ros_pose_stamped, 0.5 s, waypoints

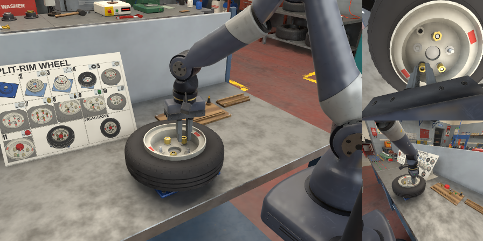R 440 215 91, 0 0 -100, 27 96 0, 16. Base. Camera -202 661 573, 73 -49 -48, -55 -83 2
pose: {position: {x: 0.4402, y: 0.2151, z: 0.0906}, orientation: {x: 0.137, y: 0.991, z: 0.002, w: 0.001}}
gripper: {position: 0.0163}
base: {forward: 0.0000, left: 0.0000, turn_left: 0.000}

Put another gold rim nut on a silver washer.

pose: {position: {x: 0.4380, y: 0.2135, z: 0.0897}, orientation: {x: 0.638, y: 0.770, z: -0.001, w: -0.002}}
gripper: {position: 0.0002}
